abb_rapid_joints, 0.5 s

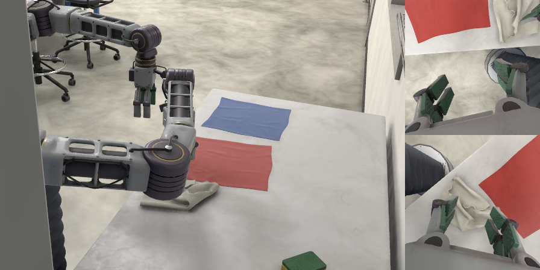R joints 81 28 -79 93 -98 97 -19, 573 -49 119, 0 0 -100, 99 -12 0, 70. L joints 106 43 -99 102 -78 90 -154, 551 149 188, -1 0 -100, -54 -84 0, 95. Torso joints 376. Camera -47 -1269 889, 44 77 -46, 88 -47 5
T_ROB_R: MoveAbsJ [81.1,27.7,-78.7,92.7,-97.7,97.1,-19.3], vmax, fine, tool0;
T_ROB_R: g_MoveTo 70.4;
T_ROB_L: MoveAbsJ [105.5,42.9,-98.9,102.2,-78.5,89.5,-154.0], vmax, fine, tool0;
T_ROB_L: g_MoveTo 94.9;
Set_torso [375.6];

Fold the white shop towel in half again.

T_ROB_R: MoveAbsJ [81.0,27.9,-78.6,93.5,-97.2,97.3,-20.4], vmax, fine, tool0;
